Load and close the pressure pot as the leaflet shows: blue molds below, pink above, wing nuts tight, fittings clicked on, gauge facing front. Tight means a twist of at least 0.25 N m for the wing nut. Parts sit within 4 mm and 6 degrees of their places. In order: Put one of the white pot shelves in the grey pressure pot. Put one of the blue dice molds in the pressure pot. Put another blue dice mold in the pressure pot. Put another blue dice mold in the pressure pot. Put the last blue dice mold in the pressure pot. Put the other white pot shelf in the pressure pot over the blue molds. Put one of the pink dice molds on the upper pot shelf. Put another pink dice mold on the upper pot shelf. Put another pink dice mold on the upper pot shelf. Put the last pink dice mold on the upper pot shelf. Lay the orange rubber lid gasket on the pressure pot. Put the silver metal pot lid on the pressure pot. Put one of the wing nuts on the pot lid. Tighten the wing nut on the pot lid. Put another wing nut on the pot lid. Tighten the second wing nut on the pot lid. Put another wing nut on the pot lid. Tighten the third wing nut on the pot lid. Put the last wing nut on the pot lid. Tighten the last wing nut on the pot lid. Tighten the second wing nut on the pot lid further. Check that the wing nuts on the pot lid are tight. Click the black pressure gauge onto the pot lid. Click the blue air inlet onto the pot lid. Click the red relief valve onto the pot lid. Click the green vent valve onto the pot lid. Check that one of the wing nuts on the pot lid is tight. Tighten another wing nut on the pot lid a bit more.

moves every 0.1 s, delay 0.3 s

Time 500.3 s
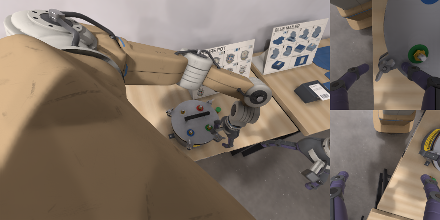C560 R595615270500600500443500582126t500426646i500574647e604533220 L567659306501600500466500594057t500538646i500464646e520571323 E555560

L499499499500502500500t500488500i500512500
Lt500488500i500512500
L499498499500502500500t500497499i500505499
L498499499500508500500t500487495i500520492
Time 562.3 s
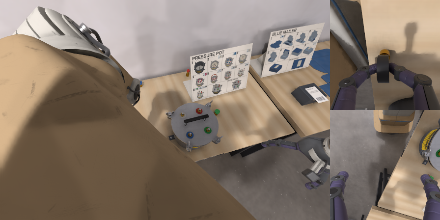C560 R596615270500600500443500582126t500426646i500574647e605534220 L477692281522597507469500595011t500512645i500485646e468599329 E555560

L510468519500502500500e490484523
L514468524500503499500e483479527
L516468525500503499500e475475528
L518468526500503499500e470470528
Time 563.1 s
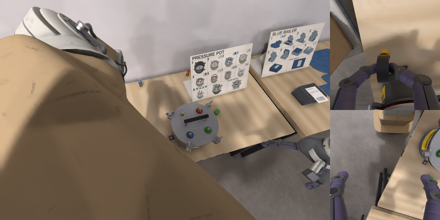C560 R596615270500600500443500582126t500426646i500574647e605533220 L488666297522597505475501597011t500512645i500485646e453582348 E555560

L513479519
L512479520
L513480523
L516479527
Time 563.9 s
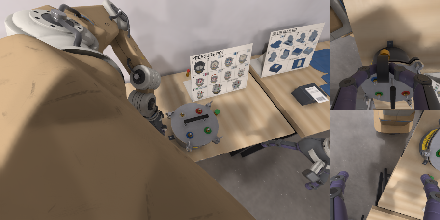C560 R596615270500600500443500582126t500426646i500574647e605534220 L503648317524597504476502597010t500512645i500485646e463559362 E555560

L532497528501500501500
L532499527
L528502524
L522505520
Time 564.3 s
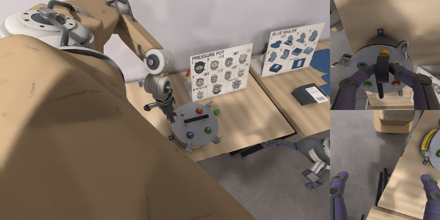C560 R596615270500600500443500582126t500426646i500574647e605534220 L513646329523597504475502597010t500512645i500485646e464554363 E555560

L517505514
L511504509
L506503504
hold
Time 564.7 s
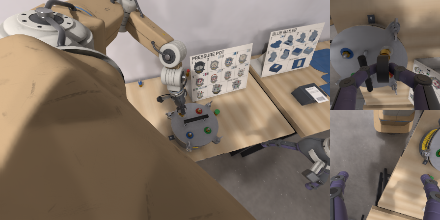C560 R596615269500600500443500582126t500426646i500574647e605534220 L525648339522597504476501597010t500512645i500485646e470553363 E555560

hold
hold
L499499498499500499500
L500501498498500499500
L500502497498499500500
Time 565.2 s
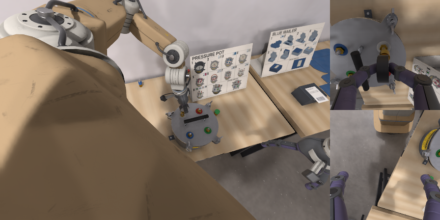C560 R596615269500600500443500582126t500426646i500574647e605534220 L527650341522597505476501597010t500512645i500485646e471554363 E555560

L500502497
hold
hold
hold
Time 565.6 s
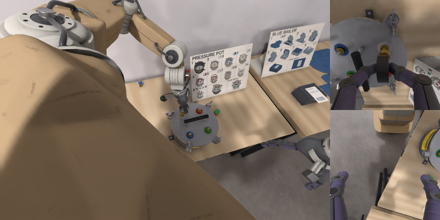C560 R596615269500600500443500582126t500426646i500574647e605534220 L527651340523597502475503597010t500512645i500485646e471554363 E555560

hold
L499499498
L499500498
L499501499
L500502499
L500503498
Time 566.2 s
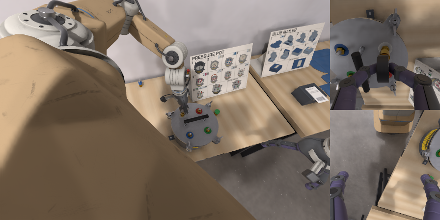C560 R596615269500600500443500582126t500426646i500574647e605534220 L527651340523597503475503597010t500512645i500485646e471555363 E555560

L500502498
L500500498t500472484i500543471
hold
hold
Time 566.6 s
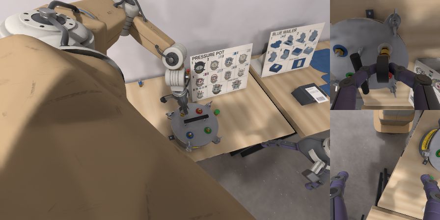C560 R596615269500600500443500582126t500426646i500574647e605534220 L527653340523597503475503597010t500512645i500485646e471555362 E555560

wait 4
L500498498499500500500
hold
hold
L499499498
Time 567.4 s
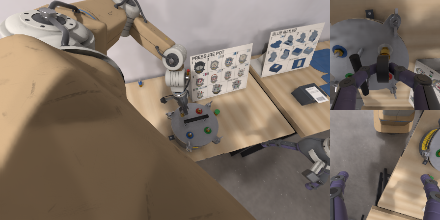C560 R596615269500600500443500582126t500426646i500574647e605534220 L527653340523597502475504597010t500512645i500485646e471556362 E555560

L499500498
L499502499
L500502499
L499502499
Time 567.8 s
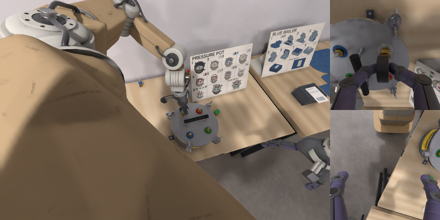C560 R596615269500600500443500582126t500426646i500574647e605534220 L527654340523597502475504597010t500512645i500485646e471556362 E555560

L499502498
L499501498
L499502498
hold
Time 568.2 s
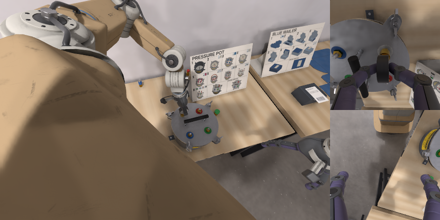C560 R596615269500600500443500582126t500426646i500574647e605534220 L527655340523597502475504597010t500512645i500485646e471557362 E555560

hold
L500499498
L500497498
L500495498
L500494498
L500494498
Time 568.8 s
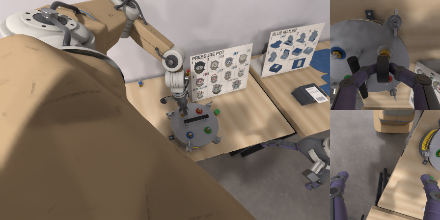C560 R596615270500600500443500582126t500426646i500574647e605534220 L527655341523597502475504597010t500512645i500485646e471557362 E555560

hold
hold
L500493498
L499492498
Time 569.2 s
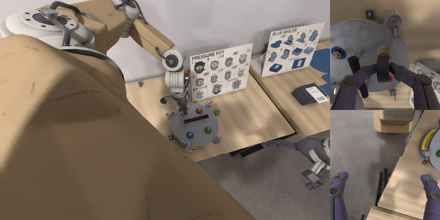C560 R596615269500600500443500582126t500426646i500574647e605534219 L527655340522597502475504597010t500512645i500485646e471557362 E555560

hold
L499498499
hold
hold
hold
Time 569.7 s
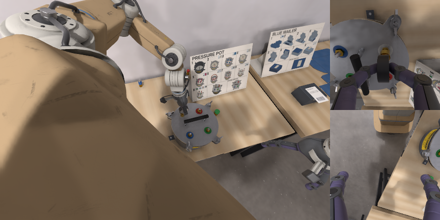C560 R596615269500600500443500582126t500426646i500574647e605534220 L527653340523597502475504597010t500512645i500485646e470556362 E555560

hold
hold
hold
L500496499
L500493499
